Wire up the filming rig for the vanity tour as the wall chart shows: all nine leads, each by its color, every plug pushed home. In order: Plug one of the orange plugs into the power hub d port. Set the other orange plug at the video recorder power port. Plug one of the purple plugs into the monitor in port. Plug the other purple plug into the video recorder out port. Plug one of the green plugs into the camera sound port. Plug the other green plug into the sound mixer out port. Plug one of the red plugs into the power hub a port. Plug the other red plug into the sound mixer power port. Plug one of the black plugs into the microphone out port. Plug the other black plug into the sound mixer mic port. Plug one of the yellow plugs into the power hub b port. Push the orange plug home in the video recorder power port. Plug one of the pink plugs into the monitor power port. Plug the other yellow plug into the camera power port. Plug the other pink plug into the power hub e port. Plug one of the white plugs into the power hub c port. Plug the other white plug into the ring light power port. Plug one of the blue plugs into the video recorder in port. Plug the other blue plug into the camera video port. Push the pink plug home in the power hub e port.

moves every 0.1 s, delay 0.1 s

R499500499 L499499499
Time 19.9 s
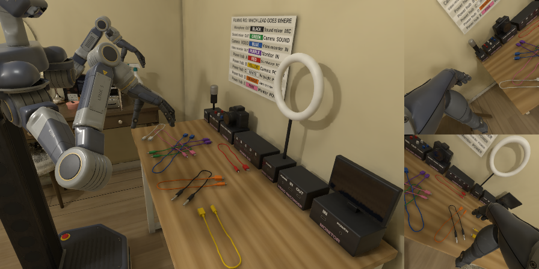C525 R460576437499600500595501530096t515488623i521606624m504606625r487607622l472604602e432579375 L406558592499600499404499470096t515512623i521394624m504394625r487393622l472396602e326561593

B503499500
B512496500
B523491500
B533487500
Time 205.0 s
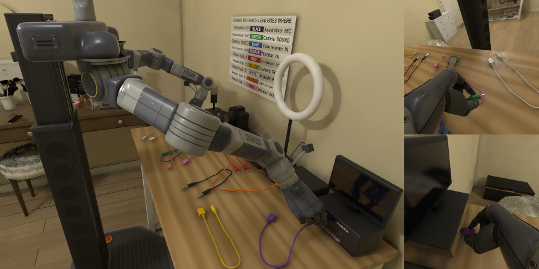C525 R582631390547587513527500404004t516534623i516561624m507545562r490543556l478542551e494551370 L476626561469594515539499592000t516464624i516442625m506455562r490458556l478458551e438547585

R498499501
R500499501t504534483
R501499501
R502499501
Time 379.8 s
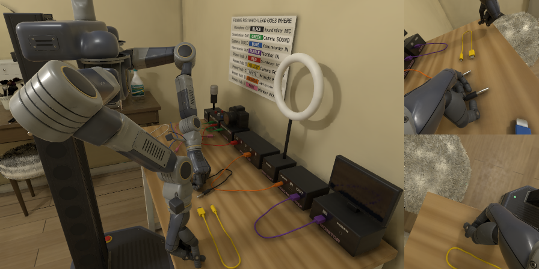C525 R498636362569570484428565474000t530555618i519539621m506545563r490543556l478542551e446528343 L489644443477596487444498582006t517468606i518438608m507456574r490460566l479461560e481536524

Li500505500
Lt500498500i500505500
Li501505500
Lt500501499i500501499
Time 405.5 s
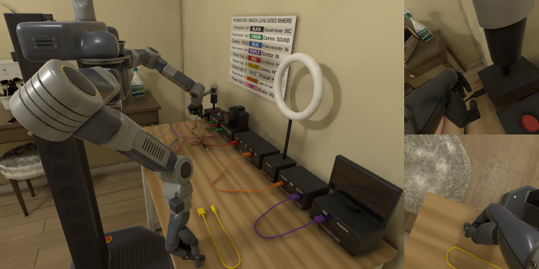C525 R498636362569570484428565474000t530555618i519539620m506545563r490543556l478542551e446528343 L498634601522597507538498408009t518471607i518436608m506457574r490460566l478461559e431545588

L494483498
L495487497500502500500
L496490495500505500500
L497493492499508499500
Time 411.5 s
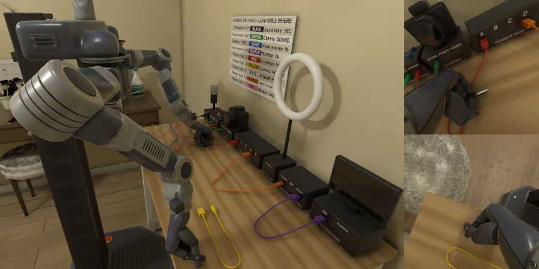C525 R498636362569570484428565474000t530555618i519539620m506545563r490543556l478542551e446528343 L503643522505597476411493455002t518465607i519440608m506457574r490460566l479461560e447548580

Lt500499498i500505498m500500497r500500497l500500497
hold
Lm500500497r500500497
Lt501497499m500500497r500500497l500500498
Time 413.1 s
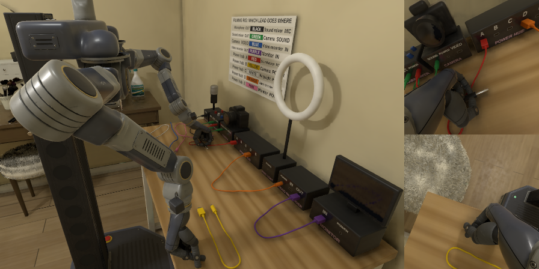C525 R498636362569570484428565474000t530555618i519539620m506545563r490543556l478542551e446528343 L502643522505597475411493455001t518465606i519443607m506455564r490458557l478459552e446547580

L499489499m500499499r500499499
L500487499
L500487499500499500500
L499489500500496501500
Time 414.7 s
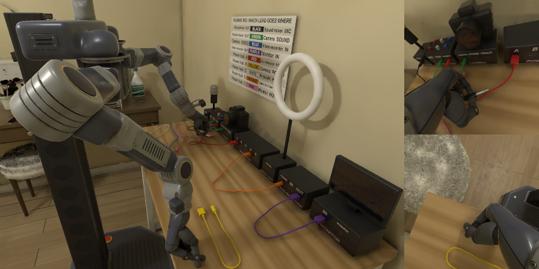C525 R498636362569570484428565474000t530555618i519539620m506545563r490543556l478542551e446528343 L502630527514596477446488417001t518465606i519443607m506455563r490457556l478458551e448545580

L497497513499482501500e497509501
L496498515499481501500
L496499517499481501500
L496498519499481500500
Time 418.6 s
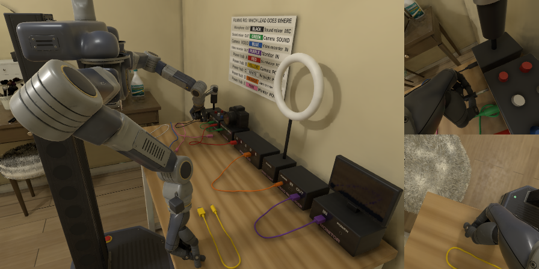C525 R498636362569570484428565474000t530555618i519539621m506545563r490543556l478542551e446528343 L503635583530595490541478412001t518465606i519443607m506455563r490457556l478458551e431551587

L502500501
L502499500
L502499500
L502499502
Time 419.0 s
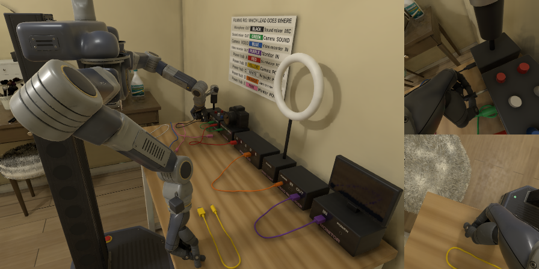C525 R498636362569570484428565474000t530555618i519539621m506545563r490543556l478542551e446528343 L505635583530595490542478412001t518465606i519443607m506455563r490457556l478458551e432551587

hold
hold
hold
L501499501
L504499502
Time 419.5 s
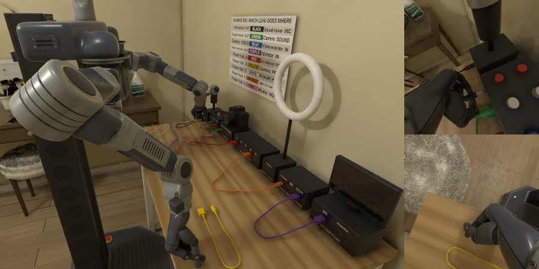C525 R498636362569570484428565474000t530555618i519539621m506545563r490543556l478542551e446528343 L505635583530595490541478412001t518465606i519443607m506455563r490457556l478458551e433551586

L505499502
L504499502
L505499502
L506500502
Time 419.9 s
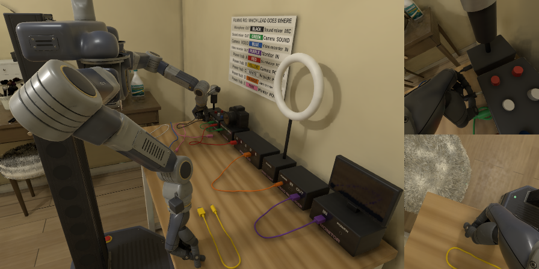C525 R498636362569570484428565474000t530555618i519539621m506545563r490543556l478542551e446528343 L507635584530595490542478412001t517465606i519443607m506455563r490457556l478458551e434552586

L505500502
hold
L502499501
hold
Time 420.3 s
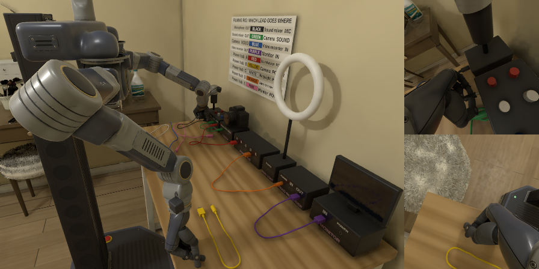C525 R498636362569570484428565474000t530555618i519539621m506545563r490543556l478542551e446528343 L508635585530595490542478412001t517465606i519443608m506455563r490457556l478458551e435552585

L502500501
hold
hold
L503499501500499500500
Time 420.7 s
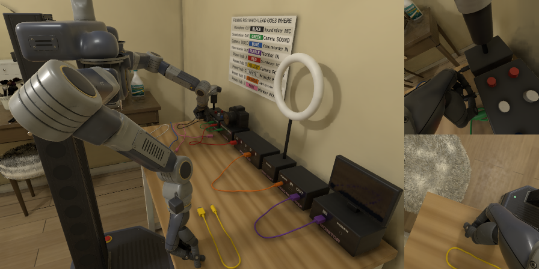C525 R498636362569570484428565474000t530555618i519539621m506545563r490543556l478542551e446528343 L508635585530595491542478412001t517465605i519443608m506455563r490457556l478458551e435552585

L504499502500497500500
L505499502500497500500
L506499502500497499500
L506499503500498499500
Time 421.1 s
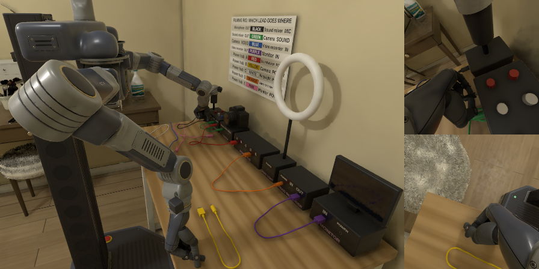C525 R498636362569570484428565474000t530555618i519539621m506545563r490543556l478542551e446528343 L509635585530595492546478414001t516464605i519443608m506455563r490457556l478458551e437552585

L506499503500499500500
L505499502500499500500e502504498
hold
hold
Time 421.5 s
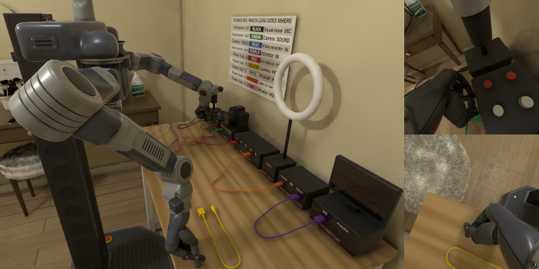C525 R498636362569570484428565474000t530555618i519539621m506545563r490543556l478542551e446528343 L510635585530595492547478414001t515465605i519443608m506455563r490457556l478458551e437553584

hold
L503499502t505490495
L504500503
L505499503
L506499502
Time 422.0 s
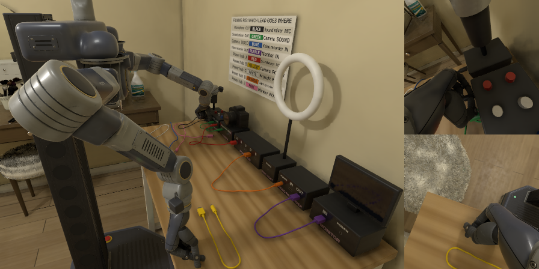C525 R498636362569570484428565474000t530555618i519539621m506545563r490543556l478542551e446528343 L511635586530595492547478414001t516465605i519443607m506455563r490457556l478458551e438553584

L506499503
L505499503
L505499503
hold
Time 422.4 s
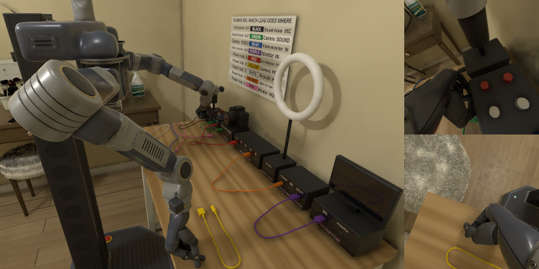C525 R498636362569570484428565474000t530555618i519539621m506545563r490543556l478542551e446528343 L511635586530595492547478414001t516465605i519443607m506455563r490457556l478458551e439553583

hold
L501499501500502499500
L498499500500503499500
L496499499500504500500
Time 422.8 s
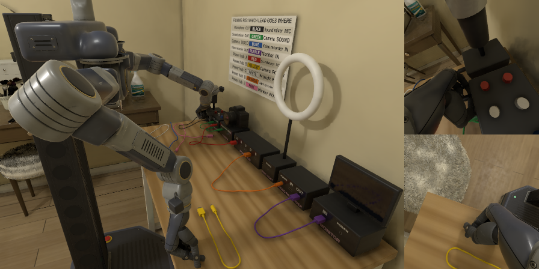C525 R498636362569570484428565474000t530555618i519539621m506545563r490543556l478542551e446528343 L511635586531595492545478414001t517465605i519443607m506455563r490457556l478458551e437553584

L495499498500504500500
L495499498
L496499498500501500500
hold
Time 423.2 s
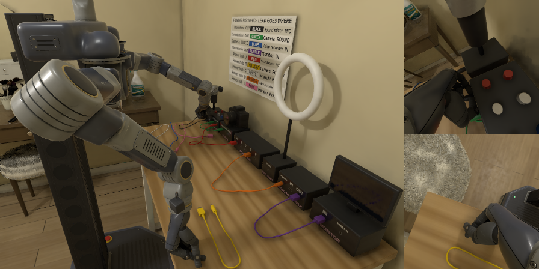C525 R498636362569570484428564474000t530555618i519539621m506545563r490543556l478542551e446528343 L511635585530595490541478412001t519465606i519443607m506455563r490457556l478458551e436553585

hold
L498500499t501495498i501505498
L499500500t499500500i500501500
L499500500t500502500i500499500
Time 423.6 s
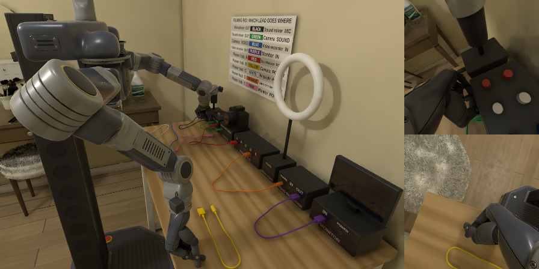C525 R498636362569570484428565474000t530555618i519539621m506545563r490543556l478542551e446528343 L511635585530595490541478412002t519466606i519443608m506455563r490457556l478458551e436553585

Lt500503500i499497500
Lt500504499i499496499
Lt500505501i499494499m500501503r500501502l500501501
Lt499503501m500501506r500502504l501502505
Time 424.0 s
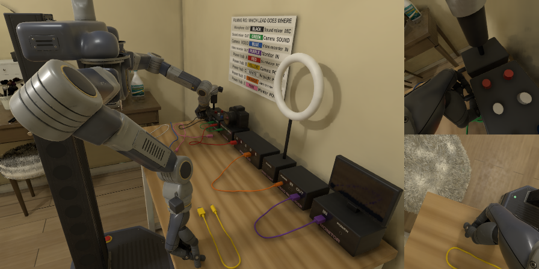C525 R498636362569570484428565474000t530555618i519539621m506545563r490543556l478542551e446528343 L511635585530595490541478412008t519470606i518438607m506455563r490457556l478458551e436553585

Lt499502501i500498501r500501503l500501503
R499499500t494520487i505476483 L499498500m500500506r500501506l501502505
R500495501499497502500t493510494i503488492m500500502r500499502l500499501 L498494499t499501500m500500505l501501504
R502491502498493504500t489486504i498512503m500500506r500498506l501498505 L496490499t499500500m500501505r500501505
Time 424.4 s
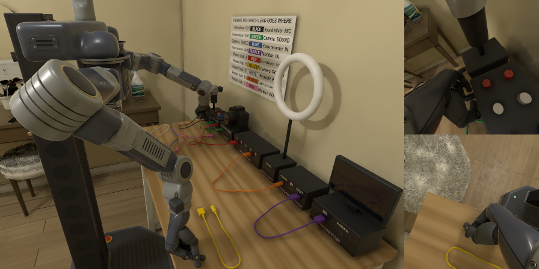C525 R498635362568571485428563472000t531555618i519539621m506545563r490543556l478541551e447527343 L510634585530595490541478412011t518472607i518436608m506456571r490459563l479461557e436552585

R503490503497491505500t489469507i497527505m500497509l501498507 L495487499t500499500m500500502r500500502
R502490503497491505500t489470506i497524504m500498508r500499507l501499506 L495486498m500500502r500500502l500500501
R502489502497492504500t490473505i497526504m500500506 L494487498500501500500t500499500m500500501l500500501
R503489502497492504500t493489501m500500502r500499503l500500502 L492488498501504500500
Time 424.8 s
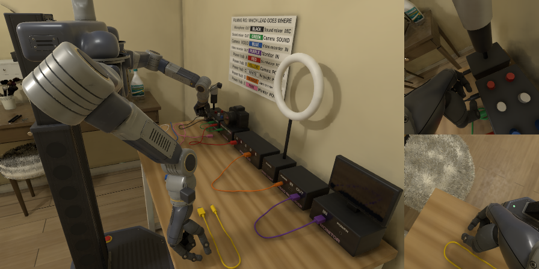C525 R499631364565576490428557460013t520526624i516565625m506543573r490541564l479539558e452521345 L508629584530595490541478411010t518471607i518436608m506456574r490460566l479461559e434549587

R503490503496491505500m500501501 L490488497502507500500
R503490504496490505500r500500501l500500501e509493504 L488489496503510500500
R503491504497490505500e503498501 L486491496503513499500
R503492503497490505500 L484491496504515499500
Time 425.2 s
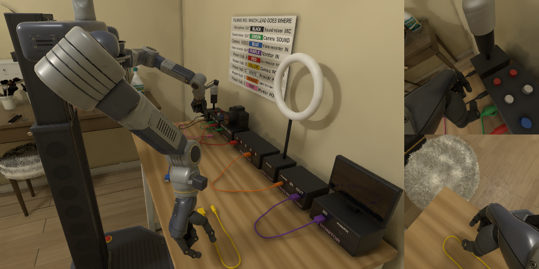C525 R501627366560580496431549447020t516522625i515571626m506544574r490540566l479539559e455518347 L504624583529595490527482405009t517471607i518436608m506456574r490460566l479461559e427544589

R503493504496490506500e510496504 L482491494505516499500
R504494505496490506500e507501502 L482493494505517499500
R504495506496490505500e503505499 L483494495503518499500
R504496506496488503500 L485494495501518499500
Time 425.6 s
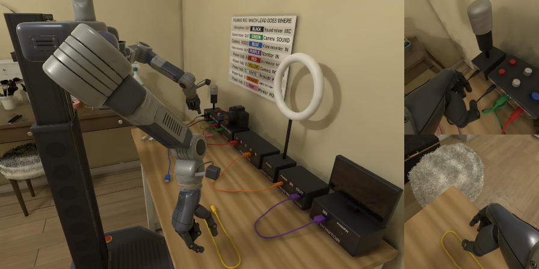C525 R502624368553585500436539434020t515522625i515572626m506544574r490540566l479539559e458518348 L496621580528595489501488401009t517471607i518436608m506456574r490460566l479461559e417539592

R504498506497487502500 L485494495500518500500
R505499507497486501500e503505499 L486494496500518500500
R505499508497485500500e499510497 L487495496500517499500
R505499509497485500500 L489496496499516499500
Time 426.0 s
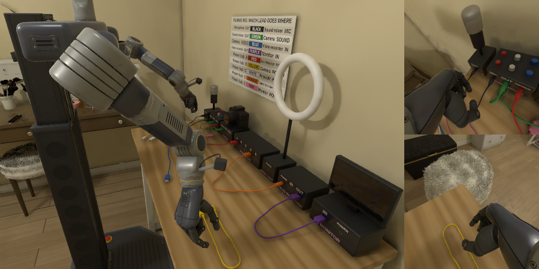C525 R505624371550586507452534420020t515522625i515572626m506544574r490540566l479539559e459519348 L490619578524595482474488404009t517471607i518436608m506456574r490460566l479461559e406533593

R506498510497485500500 L491496496499514499500
R507498511496484500500e507501503 L492497497500512500500
R507499511496483501500e503506500 L494498497500511500500
R507499512497483501500e500509498 L495499497500509499500
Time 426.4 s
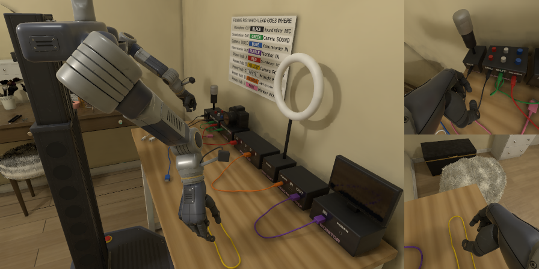C525 R508623376547587514473529408020t515522625i515572626m506544574r490540566l479539559e461520348 L486617576520595477456488411009t517471607i518436608m506456574r490460566l479461559e400529592

R506498512497483500500 L495499498500507499500
R506499513496483500500 L496499498500505500500
R507499513496483500500 L497499499500504500500
R507499513496483500500e502504499 L498500500499504500500
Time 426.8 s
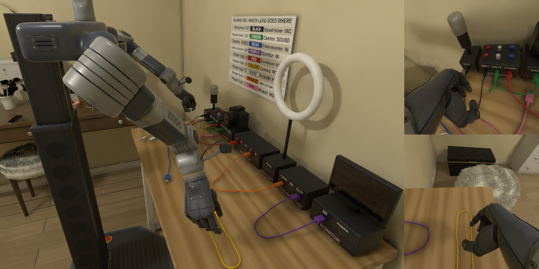C525 R511623382541589521498524403020t515522625i515572626m506544574r490540566l479539559e464521349 L485617575519595475448489415009t517471607i518436608m506456574r490460566l479461559e397527591

R506499513496482500500e497509496
R505499513497482500500
R503499512497482501500e497506498
R502499512496482501500e495507496
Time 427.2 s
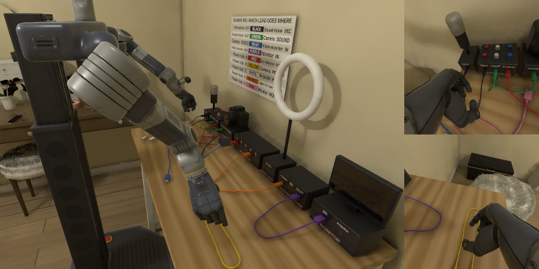C525 R513623388534590526525519405020t515522625i515572626m506544574r490540566l479539559e463524348 L485617575518595474446488417009t517471607i518436608m506456574r490460566l479461559e397526591

R500499511496482500500e495504497
R499500511497482500500e491505496
R497500510498482500500
R496500509500482499500e484503495
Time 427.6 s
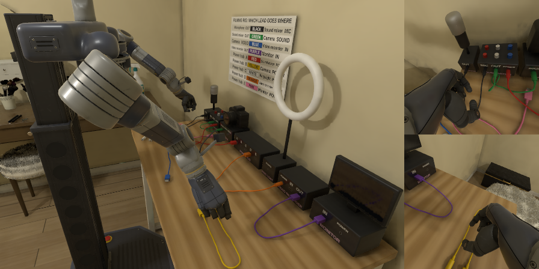C525 R513623392525592530550514415020t515522625i515572626m506544574r490540566l479539559e460525347 L485617575518595474446488417009t517471607i518436608m506456574r490460566l479461559e397526591

R494502509500482499500e476511491
R493503510500482499500e458531487
R493503510500483499500e445543488 Le501501500
R494502509500483499500e454534494
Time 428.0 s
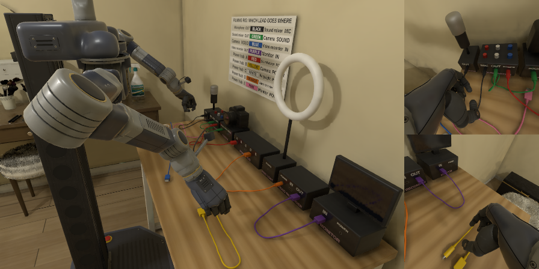C525 R510624397517592536572513431020t515522625i515572626m506544574r490540566l479539559e443537342 L485617575518595474446488417009t517471607i518436608m506456574r490460566l479461559e397526591

R494503509500483499500e471515498
R494504508500483499500
R493505508500483499500
R493504507500484499500
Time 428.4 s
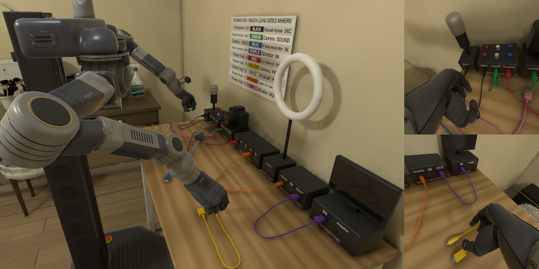C525 R508626401508592539587512453020t515522625i515572626m506544574r490540566l479539559e435540342 L485617575518595474446488417009t517471607i518436608m506456574r490460566l479461559e397526592

R494503506500485499500
R494503505500486499500
R494503505501486499500
R495503504501486499500e503493501
